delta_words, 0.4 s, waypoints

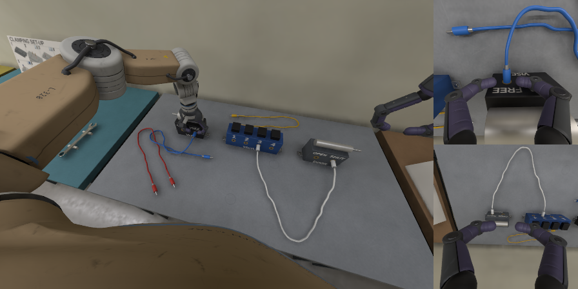R 378 237 203, 0 100 1, -97 0 25, 30, tips 0 -24 130, 0 23 130. L -104 510 432, 0 100 -1, -97 0 24, 31, tips 0 25 130, 0 -23 130. Base. Head 14 54. Camera 566, 0 81 58, 100 0 0

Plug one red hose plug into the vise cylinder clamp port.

R right 0t500499500i500500500 L left 11 up 50 near 33 tipnear 2 cw 18 tipright 2 close 1t500499500i500500500 B500500500
